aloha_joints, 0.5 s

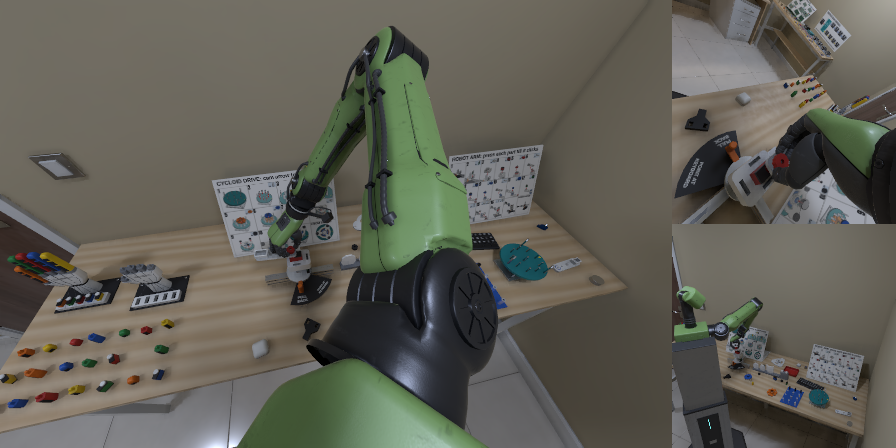R joints -52 123 112 11 64, 408 -311 192, 5 -12 -99, 41 91 -9, 18, tips 15 30 124, 24 62 125, 6 63 125, -10 40 64. Torso joints 806. Base. Head -58 50. Camera 91 -66 757, 34 -54 -77, -85 -53 0
[-0.911, 2.151, 1.953, 0.186, 1.123, 0.19, 0.015, 0.030, 0.124, 0.024, 0.062, 0.125, 0.006, 0.063, 0.125, -0.010, 0.040, 0.064, 0.806, 0.000, 0.000, 0.000, -1.011, 0.873]

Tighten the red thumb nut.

[-0.871, 2.014, 2.018, -0.009, 1.478, 0.02, 0.017, 0.043, 0.120, 0.023, 0.055, 0.123, 0.006, 0.057, 0.123, -0.010, 0.040, 0.060, 0.806, 0.000, 0.000, -0.001, -1.011, 0.873]
